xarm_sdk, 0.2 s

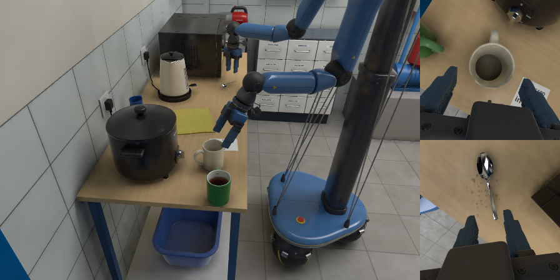R 500 -355 709, 0 0 -100, 82 -58 0, 40. L 511 381 752, 45 17 -88, 36 -93 0, 94. Camera 464 1298 1379, 8 -81 -57, -100 -10 0
right.set_servo_cartesian([500.3, -354.6, 708.7, -179.8, -0.2, 54.7])
right.set_gripper_position(360)
left.set_servo_cartesian([511.0, 381.3, 751.6, 179.9, -28.7, 21.0])
left.set_gripper_position(850)

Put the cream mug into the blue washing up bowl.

right.set_servo_cartesian([505.1, -351.1, 684.4, -180.1, 0.3, 55.2])
left.set_servo_cartesian([520.8, 385.2, 728.3, 179.9, -28.7, 21.0])
